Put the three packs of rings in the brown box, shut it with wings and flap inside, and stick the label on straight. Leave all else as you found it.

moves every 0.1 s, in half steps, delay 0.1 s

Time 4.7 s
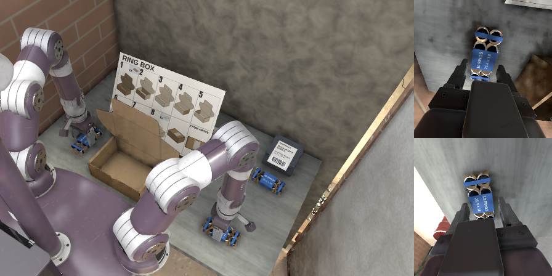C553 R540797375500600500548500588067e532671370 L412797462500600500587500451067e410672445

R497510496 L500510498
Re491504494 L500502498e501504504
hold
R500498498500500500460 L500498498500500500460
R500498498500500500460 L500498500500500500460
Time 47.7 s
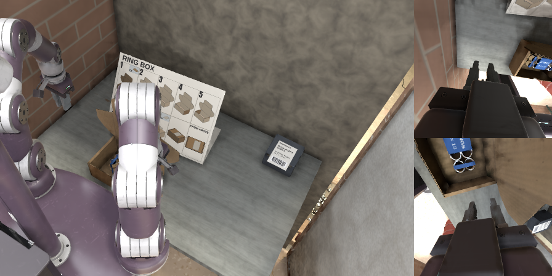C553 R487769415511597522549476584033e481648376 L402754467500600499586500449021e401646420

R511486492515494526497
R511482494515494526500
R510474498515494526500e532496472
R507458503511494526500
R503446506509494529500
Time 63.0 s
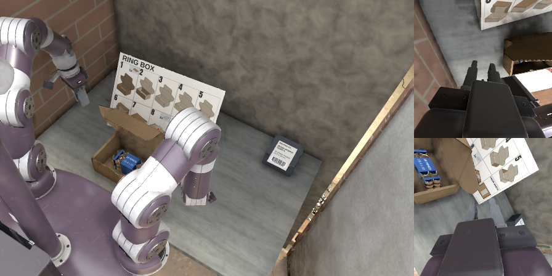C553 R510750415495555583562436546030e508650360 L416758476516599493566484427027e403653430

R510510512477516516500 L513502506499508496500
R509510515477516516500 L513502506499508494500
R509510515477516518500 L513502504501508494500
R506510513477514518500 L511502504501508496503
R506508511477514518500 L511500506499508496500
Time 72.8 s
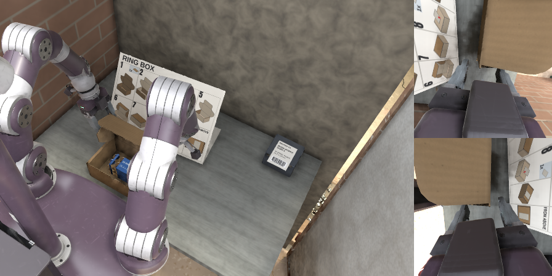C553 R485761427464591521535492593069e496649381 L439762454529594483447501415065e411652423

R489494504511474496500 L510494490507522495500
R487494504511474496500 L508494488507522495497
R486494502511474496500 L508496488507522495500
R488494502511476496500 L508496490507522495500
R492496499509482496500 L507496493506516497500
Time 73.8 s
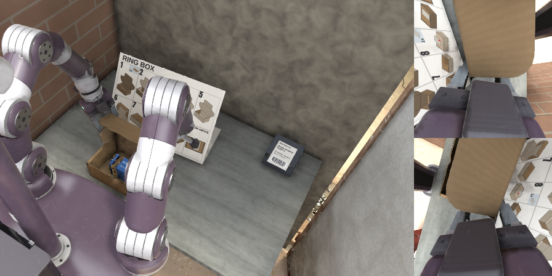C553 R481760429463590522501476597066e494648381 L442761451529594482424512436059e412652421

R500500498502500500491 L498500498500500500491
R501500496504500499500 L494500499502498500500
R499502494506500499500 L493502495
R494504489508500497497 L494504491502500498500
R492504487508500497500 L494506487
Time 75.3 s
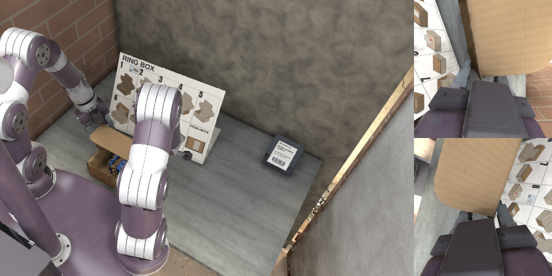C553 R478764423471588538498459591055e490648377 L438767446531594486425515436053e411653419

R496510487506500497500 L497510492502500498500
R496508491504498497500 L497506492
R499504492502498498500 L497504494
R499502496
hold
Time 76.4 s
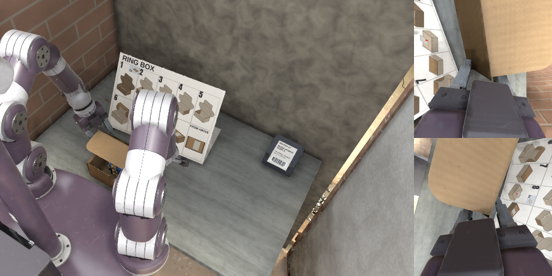C553 R477767421474586544496454588054e488651374 L438770444533594487425517436054e410655420

R497510494507500495500 L499512494502500500504
R495510495507500495500 L499512494
R495510493506500497500 L501512494500500500506
R495510493506500497500 L501514494
R497510492506500497500 L501512496502500500500
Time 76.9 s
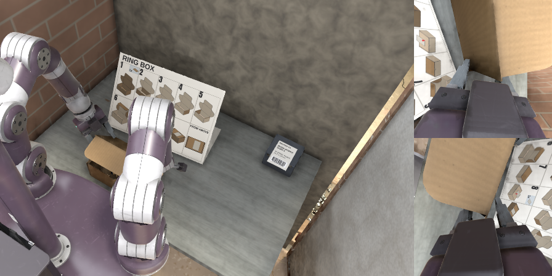C553 R476770419478584549494448585055e487654373 L437773443533594488425518436060e410657420

R497510494505500495500 L500510498
R497510494505500495500 L500510498502500500504
R497510494506500497500e496508501 L502512498e499512496
R497510494506500497500 L502510498502500500500
R497508496504500497500 L502506498
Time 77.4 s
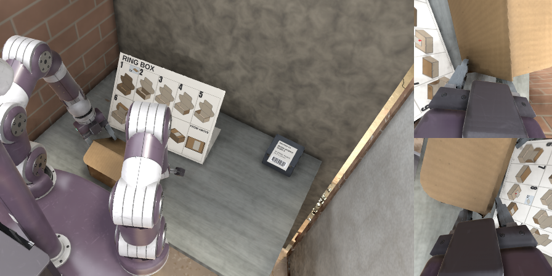C553 R475772418480582554492444582055e485657372 L437776443534594489425520437065e410659420

R498506498502500498500 L502504498
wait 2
R500500498
hold
L498500498500498500503
R500498500497494494500 L494498501498496502500
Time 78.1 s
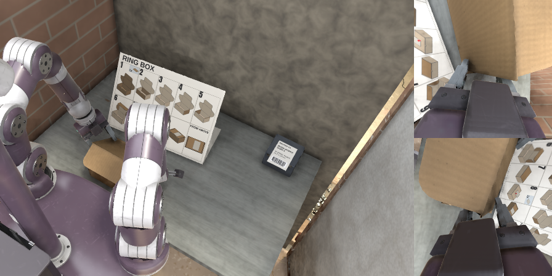C553 R475773418482581556491442581054e485658372 L438777443534594490425520437065e410660420

R502496500492488487500 L490494502497494507505
R504496499489484484500 L484488503494492511500
R504496499489482482500 L480482502491488516505
R504498499491486485500 L481472497489486518500
R502498498494490491500 L486462490489484520506
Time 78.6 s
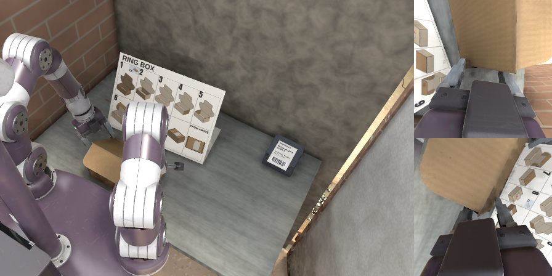C553 R476772418485586548477449583055e484656371 L434775444528595488428512431078e410657421

L489460486487484521500
L489460484487486521505
L487460484487486521500
L489464484487488521500
L500472480491490518500
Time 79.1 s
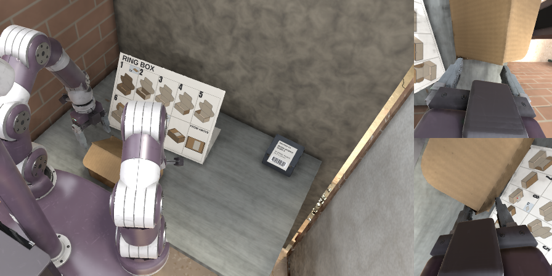C553 R476772418487588546472452583054e483655371 L431766441514597482437494423089e412650417

L512482476494494513500
L521492470496496509500
L527496467497496509500
L529496470499496508500
L528496473499498506500
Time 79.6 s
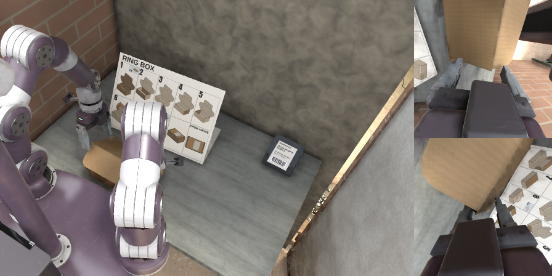C553 R476772418487588546472452583054e483655371 L434761436503597476444482419089e416648414

L530498472497498507500
L529498470497498507500
L530498472499498506500
L527498471499498506500
L527498471499496506500
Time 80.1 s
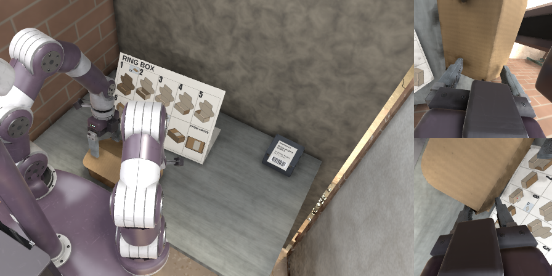C553 R476772418487588546472452583054e483655371 L442760428495597475448477418089e422648411

L526502473499496506500
L519512480499498504500
L510522488
L503520495
L500514498500500500500
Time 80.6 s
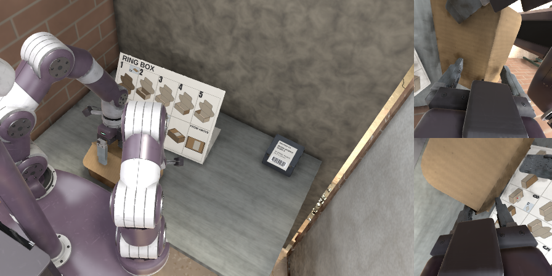C553 R476772418487588546472452583054e483655371 L448762423491596475451474417089e427649410

L500506498
hold
hold
L500500500
L500502500500500500497
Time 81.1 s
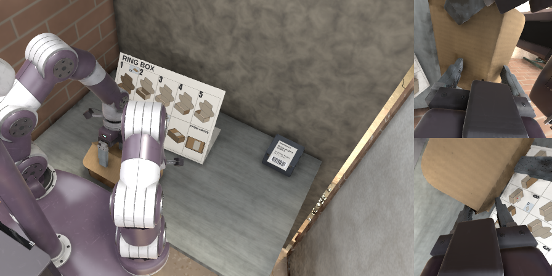C553 R476772418487588546472452583054e483655371 L448765423491596475451473417089e428651411

L500504500502500498500
L498506500505500495500
L500506500509500494500
L500504500509500494496
L500504500509500494500
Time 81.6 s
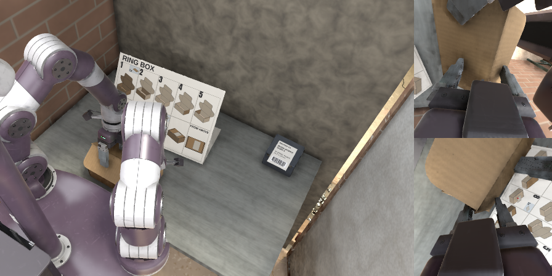C553 R476772418487588546472453583054e483655371 L449766423494598479450479416082e428651411

R500498500 L500504500509500494497
L500504500509500494500
L500504500509500494497
L500502502509500494500
L500502502508500497496
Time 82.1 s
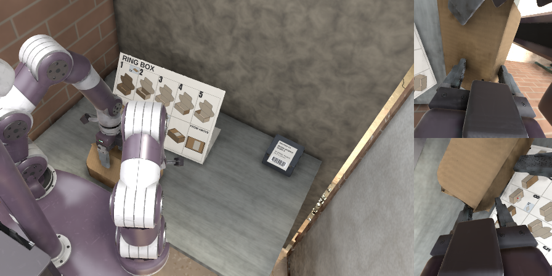C553 R476772418487588546472453583054e483655371 L449768424499599487450488414076e426649408

L500504502508500497500
L500504502509500494497
L500504502509500494500
L502504502507500495497
L503502504507500495500
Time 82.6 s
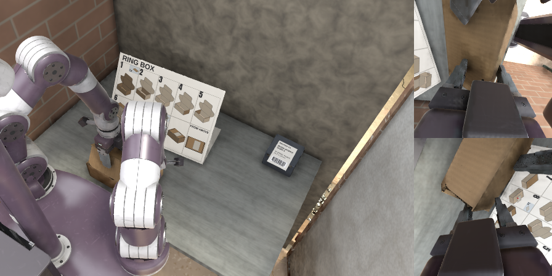C553 R476772418487588546472453583054e483655371 L449769425503600494449496414067e425649406

L503502504507500495496
L502502502508500497500
L502502502508500497500
L502502502
hold
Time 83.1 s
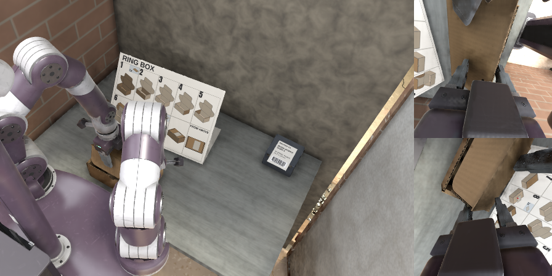C553 R476772418487588546471453583054e483655371 L449769425506600500450503414063e424649405

hold
hold
L500502502504500497497
L503502504506500497500
L502502502504500497497
L500504500504500497500
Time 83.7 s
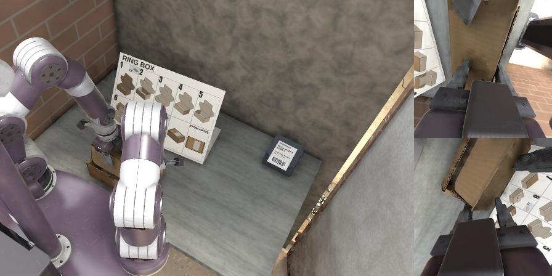C553 R476772418487588546472453583054e483655371 L450769426507600502450506414058e424649405

L500506498506500497500
L500506498506500497500
L500506498505500495500
L499508496507500495500
L499508496508500497500
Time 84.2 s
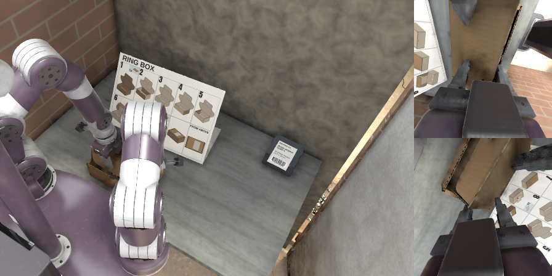C553 R476772418487588546471453583054e483655371 L449771425511599507450511414058e424649404

L499508496508500497500e513498506
Re500498502 L499508496507500495500e521498513
L499506496507500495500
L500506498506502497500
L500504498506500499500
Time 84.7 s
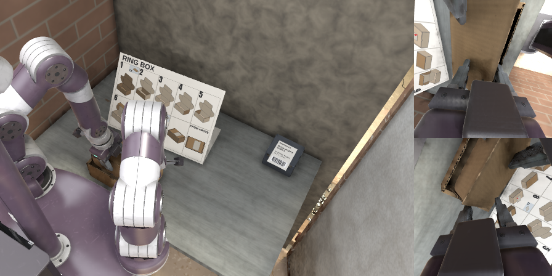C553 R476772418487588546471453583054e483655371 L449773425515598514451520415058e427649405

hold
L500502500
hold
hold
L500500500498502500507
L499504496496502501500
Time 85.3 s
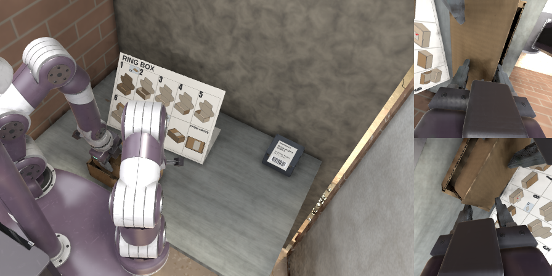C553 R476772418487588546472452583054e483655371 L449773424515597516451522416058e429649406

L497506494494500501508
L496508491492500503500
L494506489493500505507
L492506487493500505500
L493506485493500505500
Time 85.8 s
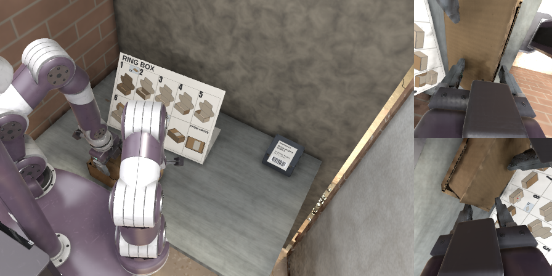C553 R476772418487588546472453583054e483655371 L448774423514598512450517415081e428650406

L493508483491500506500
L494508487491500504500
L494512487491500504500
L496514491
L497512492494500503500
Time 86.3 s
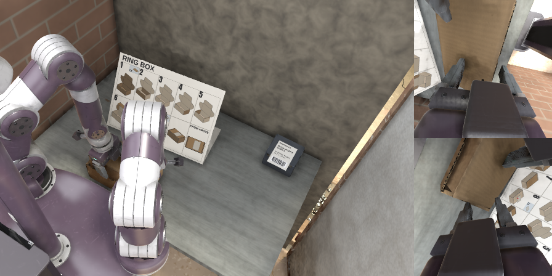C553 R476772418487588546472453583054e483655371 L447775421510599506450511414081e433650410

L497512492
L495512495
L495510495
L497508494498500502500
L497508496
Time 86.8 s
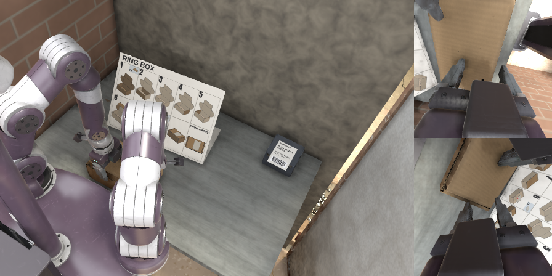C553 R476772418487588546472453583054e483655371 L447778420509600504449508414081e435652412

L497506496
L497506496
L497506496
L497508496
L497508496
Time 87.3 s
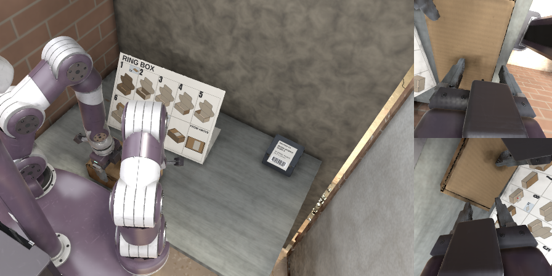C553 R476772418487588546472453583054e483655371 L447780420508600503449507414081e436654413

L497506496
L497504496
L497504496
L497506496
L497508496
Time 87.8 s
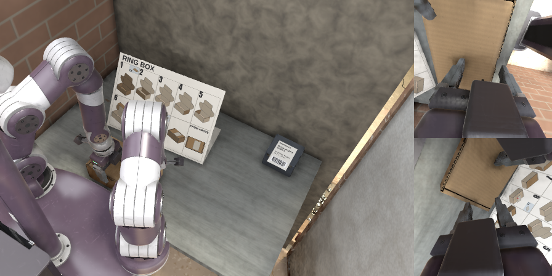C553 R476772418487588546472453583054e483655371 L446781420508600503449507414081e436655413

hold
hold
R509496494504502499500 L498498498
R523492492506504499493 L498494498
R546486484510508498500 L500484500
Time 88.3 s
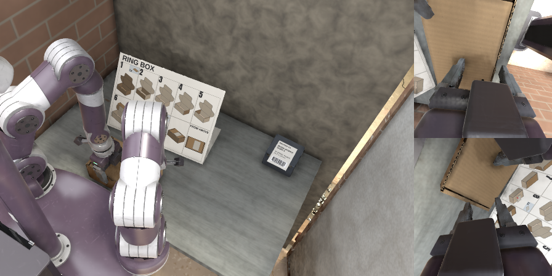C553 R477772418487588546472452583054e483655371 L446782420508600503449507414081e436655413

R565482476512512498495 L502476502500500500484
R577480474516514497500 L503474506
R581482475518516497497 L502474510502500498460
R588490482520518496500 L501474514503500495472
R590496490520518496500 L501474516503500495470
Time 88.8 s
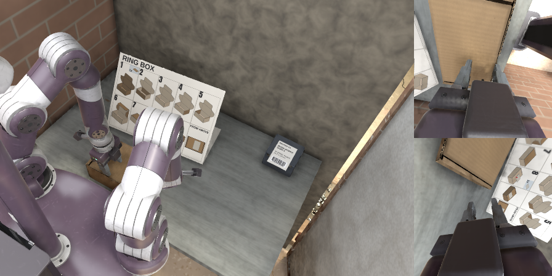C553 R494768413493581558480442579039e492654363 L447776421509600503449507414040e434650413

R590500494522520496500 L501476516504500497500
R591502496522520496497 L501478514504500497490
R593504496522522496500 L500482510
R593506496524522498500 L499488506
R593504496524522498500 L498494502
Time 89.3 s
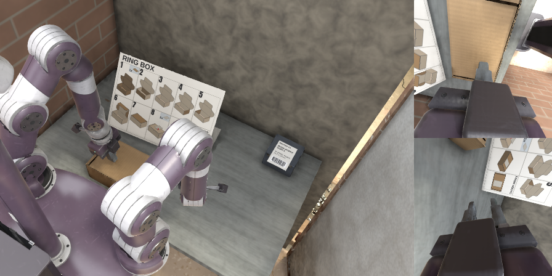C553 R517768412505569572491428569036e506660361 L447771425512599506450511414000e431645412

R592502494524520496497e580536502 Le500498498
R590502494522520496500
R592504494522522496500
R592502494524522496500
R590502492524520496500
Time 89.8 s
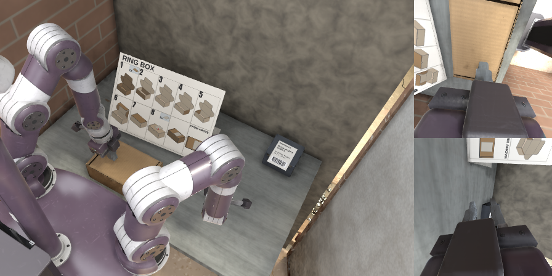C553 R539769411518554582500417555033e524670359 L447770426512599506450511414000e430645412

R585506497522520496500
R585512507522520496497
R581520520520520498500
R575526531518518499500
R571528536518518497500
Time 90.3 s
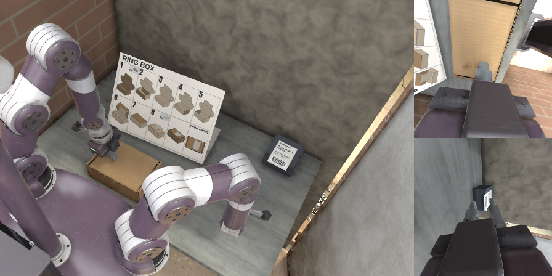C553 R565772412535535587507406535030e535684357 L447770425512599506450511414000e430645412

R570528538518518497500
R568526537518516497500
R561522534516514497500
R545518524512512500500
R527512515508510501500
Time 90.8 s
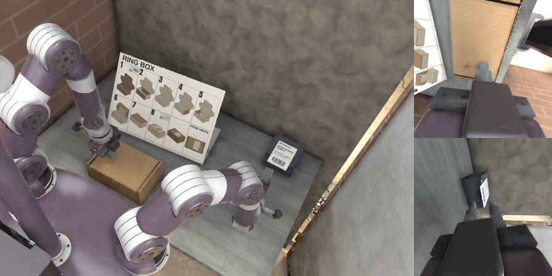C553 R583780422548520586509402518030e540702364 L447770425512599506450511414000e430645412

R512504508
hold
hold
R498498498
hold
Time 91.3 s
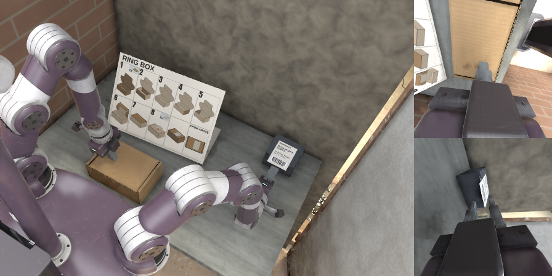C553 R587782424551517584510402514030e540706366 L447770425512599506450511414000e430645412

hold
L496500501
R496498501
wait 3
R501498506
R504498511500500498496
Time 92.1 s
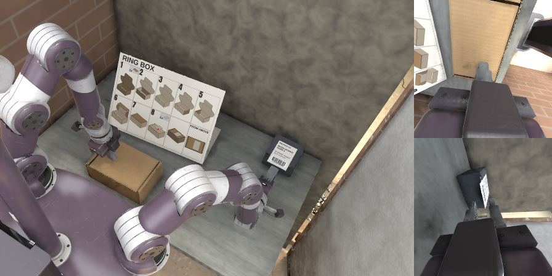C553 R587782425551517584510402514030e540706366 L447770426512599506450511414000e430645412

R507500519
R512502524500500500497
R515502528
R515502530500500500497
R515500530
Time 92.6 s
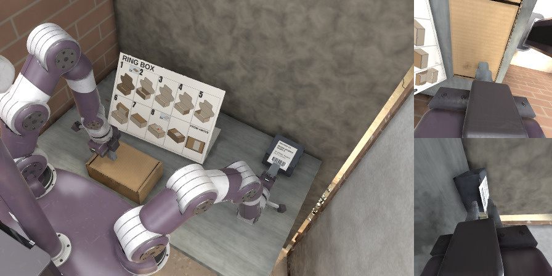C553 R590783430551517584509401514023e540708369 L447770426512599506450511414000e430645412

R513502526
R509500519
R506500511
hold
hold
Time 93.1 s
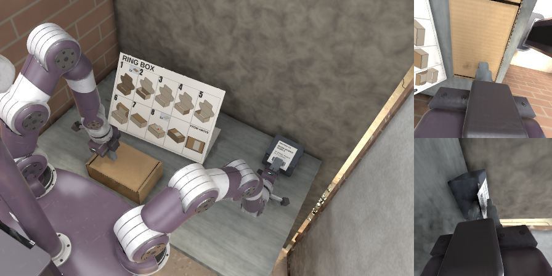C553 R594783437551517584509401514020e540711372 L447770426512599506450511414000e430645412

hold
hold
R498496500505500495496
R498494500513500492493
R498494498516500489500
R497496496514500489500
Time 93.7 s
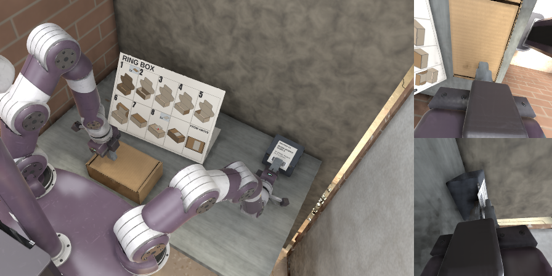C553 R594783437551512585506401510013e540713372 L447770426512599506450511414000e430645412

R496496499509500494500
hold
hold
R498498498500500498487
hold
